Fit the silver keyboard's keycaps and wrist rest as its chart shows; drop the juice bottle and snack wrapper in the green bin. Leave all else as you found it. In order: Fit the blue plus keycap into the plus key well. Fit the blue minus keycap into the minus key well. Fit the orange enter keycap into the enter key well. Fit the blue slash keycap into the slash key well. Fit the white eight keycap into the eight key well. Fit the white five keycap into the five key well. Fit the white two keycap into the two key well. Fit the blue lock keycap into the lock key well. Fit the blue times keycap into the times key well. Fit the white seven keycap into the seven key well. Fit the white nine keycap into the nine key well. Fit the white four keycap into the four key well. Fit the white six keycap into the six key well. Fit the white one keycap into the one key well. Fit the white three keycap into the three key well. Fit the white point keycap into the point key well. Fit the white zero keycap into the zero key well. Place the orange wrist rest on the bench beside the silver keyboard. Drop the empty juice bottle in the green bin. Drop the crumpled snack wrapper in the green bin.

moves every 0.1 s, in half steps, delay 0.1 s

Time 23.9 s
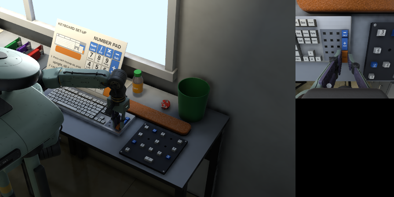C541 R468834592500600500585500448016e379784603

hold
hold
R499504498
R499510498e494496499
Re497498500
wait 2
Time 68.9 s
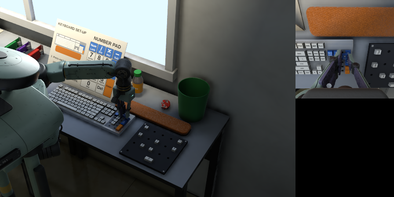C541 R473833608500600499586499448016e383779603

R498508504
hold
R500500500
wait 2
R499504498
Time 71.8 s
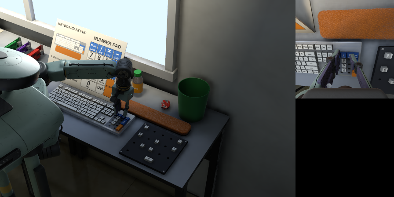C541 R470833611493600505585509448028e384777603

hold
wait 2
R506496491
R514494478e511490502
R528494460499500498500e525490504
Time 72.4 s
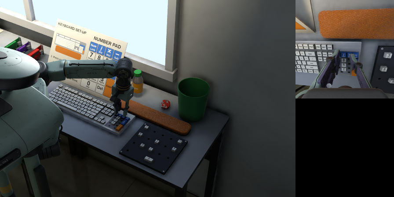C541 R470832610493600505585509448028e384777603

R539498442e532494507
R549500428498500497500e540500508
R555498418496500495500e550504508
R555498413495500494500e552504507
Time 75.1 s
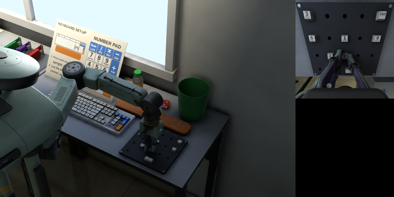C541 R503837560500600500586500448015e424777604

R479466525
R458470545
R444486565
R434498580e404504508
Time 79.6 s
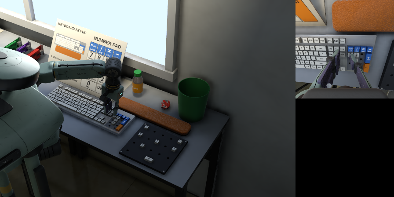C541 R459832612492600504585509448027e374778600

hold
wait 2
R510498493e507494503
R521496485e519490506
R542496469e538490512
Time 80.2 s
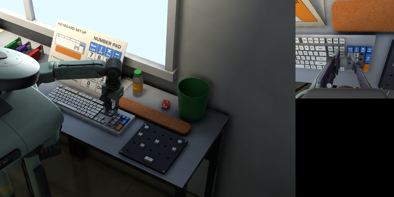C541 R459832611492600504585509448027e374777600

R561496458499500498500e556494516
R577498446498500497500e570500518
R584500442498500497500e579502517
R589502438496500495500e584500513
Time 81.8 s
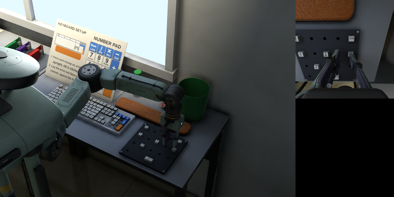C541 R525832563499600500585501448027e442776598

R506524495
R500516500
hold
hold
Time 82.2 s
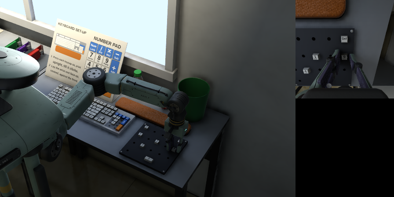C541 R528838561500600500585500448027e445779596

hold
hold
R500500500500500500484
hold
hold
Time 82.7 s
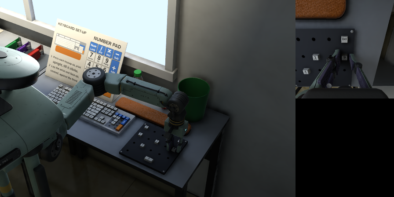C541 R528838561500600500585500448024e445779597

hold
hold
hold
R500494500
R499484498
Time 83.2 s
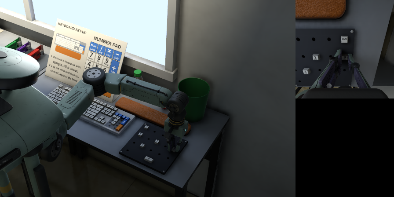C541 R528838561500600500585500448016e445779597

R491474504
R477468516
R455472533e450478519
R432482549
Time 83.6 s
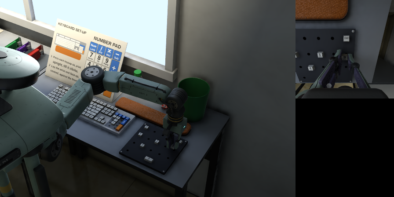C541 R526833562500600500585500448016e443777597

R419492561
R417500565
R416502568e404500520
R414500569
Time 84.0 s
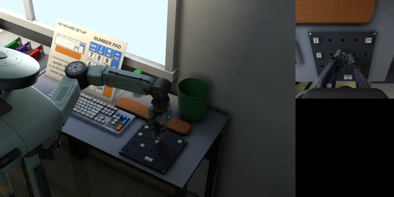C541 R510830574501600500585499448016e424777604

R415500567
R418502567
R418502567e407504498
R415500564e408500492
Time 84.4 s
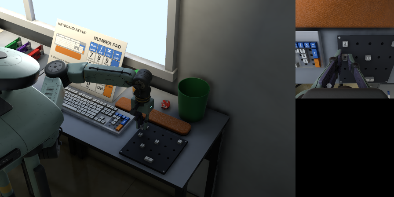C541 R492830589500600500585499448016e403778606

R419502561e413504489
R430504553e429506487
R444510543
R468516523
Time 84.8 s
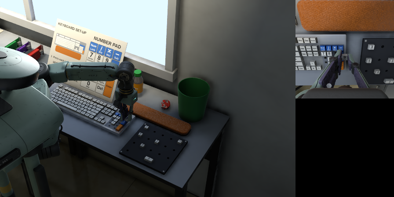C541 R475831602500600499585499448016e385779604

R487516509
hold
hold
hold
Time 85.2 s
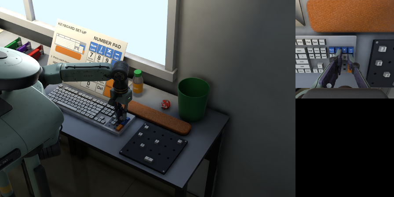C541 R470834605500600500585500448016e380781603

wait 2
R500506500
R500510500
R500510500
hold
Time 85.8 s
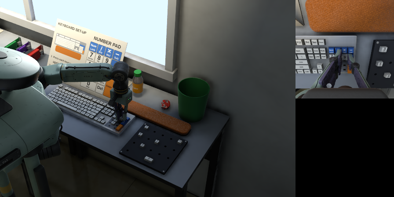C541 R470835605500600500585500448016e380781603

hold
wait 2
R500500500500500500514
R500500500500500500512
hold
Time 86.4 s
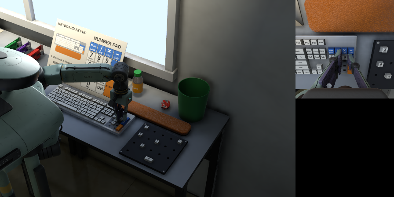C541 R470835605500600500585500448016e380781603

hold
hold
hold
R497498502501500502500
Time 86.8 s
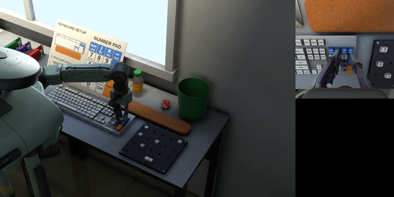C541 R470835605500600500585500448028e380781603

R492492503504500505500
R489490505506500508500
R486494508507500510500
R486504508504500509500
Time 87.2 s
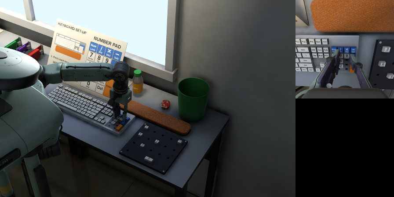C541 R469833606496600503585505448028e381779603

R491514504
R497508500501500502500
R500490500
R500482500
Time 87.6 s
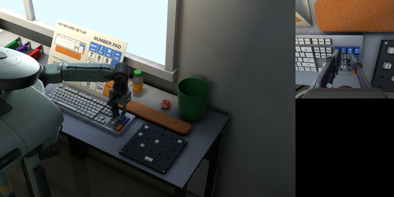C541 R467834607493600505585509448028e381779603

hold
hold
R500500500
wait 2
R506498491
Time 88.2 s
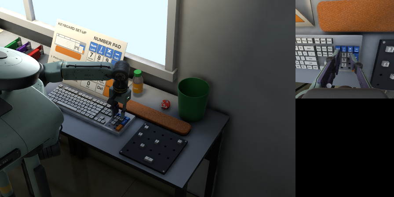C541 R467832607492600505585509448028e381777603

R513496481e514490502
R526494461499500498500e521490505
R537496441498500497500e535496507
R548498426496500495500e541502509
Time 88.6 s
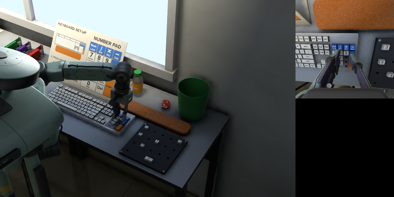C541 R470831602493600504585508448028e384776603

R556500420495500494500e551504510
R558500416494500492500e557502508
R558502413495500494500
R559502411496500495500
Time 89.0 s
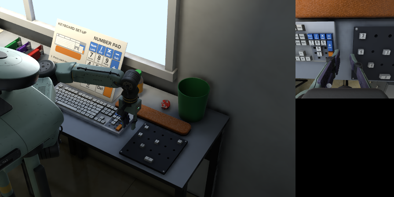C541 R481831586497600502585503448028e395776605

R553506417498500497500
R542516435
R528526457e543506498
R515530479
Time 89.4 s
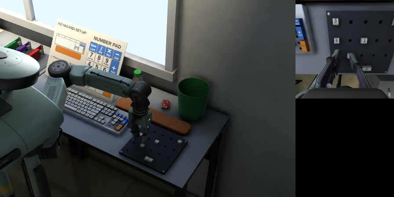C541 R492833569499600500585501448028e410777606

R504526495
R500514500
hold
hold
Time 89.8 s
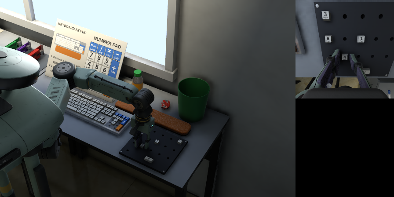C541 R494838566499600500585500448028e413779606

hold
hold
R500498500
R500494500
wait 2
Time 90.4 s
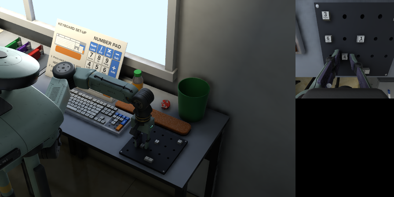C541 R494837566500600500585500448028e413779606

hold
hold
hold
R500500500500500500484
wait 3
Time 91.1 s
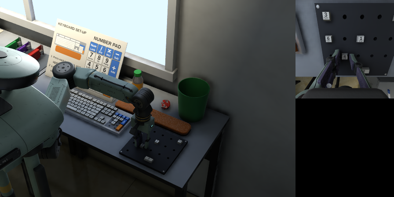C541 R494837566500600500585500448024e413779606

hold
hold
R499494498
R499484498500500500496
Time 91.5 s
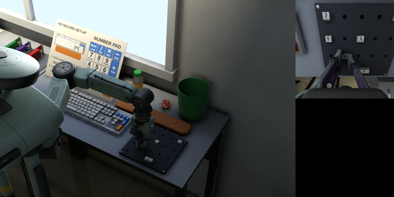C541 R494837566500600500585500448015e413779606

R490476510
R476470528
R456474549e438488500
R439486569e413496499
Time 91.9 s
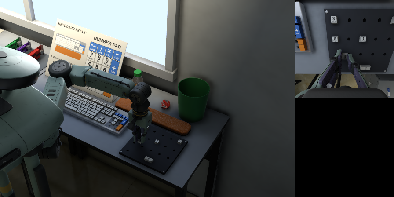C541 R490831570500600500585500448015e409777606

R431496579e400506496
R429500583e404510490
R431502582e413512486
R431500585e415508482
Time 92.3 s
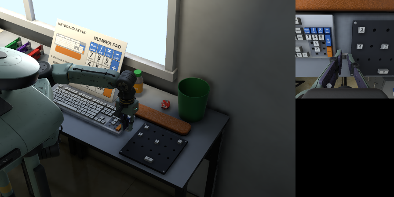C541 R476830587500600500585500448015e390778605

R434502580
R440506573
R453512554
R472518530
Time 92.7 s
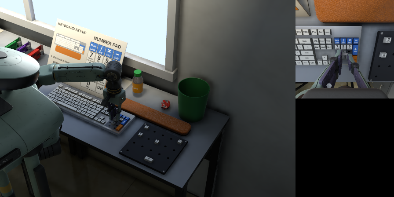C541 R462831603500600499585500448015e374780601

R488518514
hold
hold
hold
